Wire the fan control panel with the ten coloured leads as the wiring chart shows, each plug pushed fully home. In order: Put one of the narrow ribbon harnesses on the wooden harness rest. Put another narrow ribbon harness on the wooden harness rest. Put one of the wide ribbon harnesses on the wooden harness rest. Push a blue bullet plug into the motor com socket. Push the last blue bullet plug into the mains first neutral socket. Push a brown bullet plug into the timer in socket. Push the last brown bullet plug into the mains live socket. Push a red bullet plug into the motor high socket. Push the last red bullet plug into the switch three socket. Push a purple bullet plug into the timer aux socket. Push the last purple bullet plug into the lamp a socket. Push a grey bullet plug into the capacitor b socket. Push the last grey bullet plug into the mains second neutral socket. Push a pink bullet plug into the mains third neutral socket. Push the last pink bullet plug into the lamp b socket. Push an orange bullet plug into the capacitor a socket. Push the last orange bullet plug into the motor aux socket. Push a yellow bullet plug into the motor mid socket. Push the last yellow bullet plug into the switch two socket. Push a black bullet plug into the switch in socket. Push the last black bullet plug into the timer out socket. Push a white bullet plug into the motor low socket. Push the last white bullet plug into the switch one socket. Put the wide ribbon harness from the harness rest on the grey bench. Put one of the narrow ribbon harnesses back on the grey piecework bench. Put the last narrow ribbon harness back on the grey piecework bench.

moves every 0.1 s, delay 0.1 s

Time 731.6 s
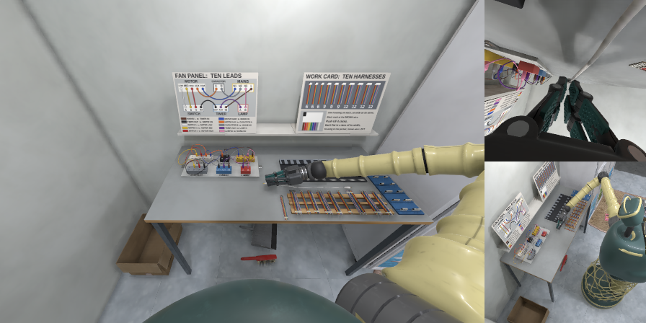C541 R533645386405532504496499400008e661556316 E482540

R447500495e477502532
R444501494e475506533
R442500495e473509534
R441499495e471512534
R441499495e472515532
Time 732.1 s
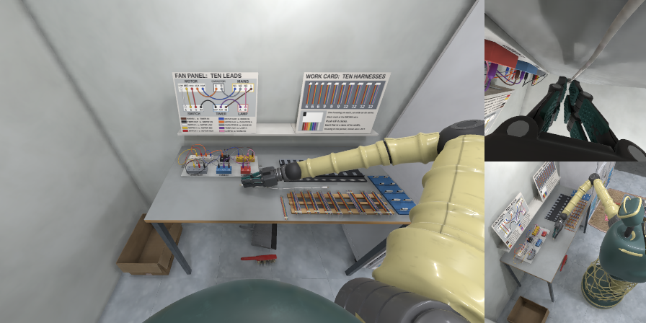C541 R500646384405532504496499400008e644559338 E482540

R441499495e470521531
R442499495e470525529
R443500495e470529527
R442500494e471534525
R441499494e468539524
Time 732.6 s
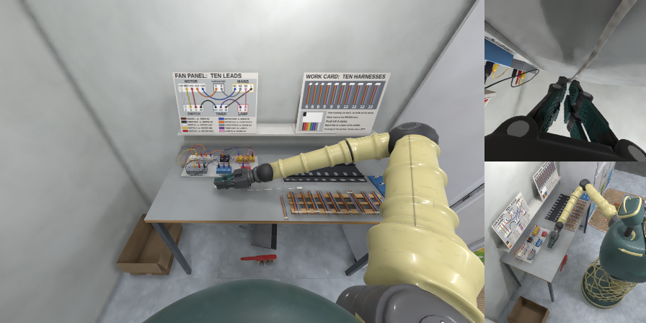C541 R468646381406533504496499400008e626572355 E482540

R441499494
R441499494
R441496496
R443490497
R446478497501500500500
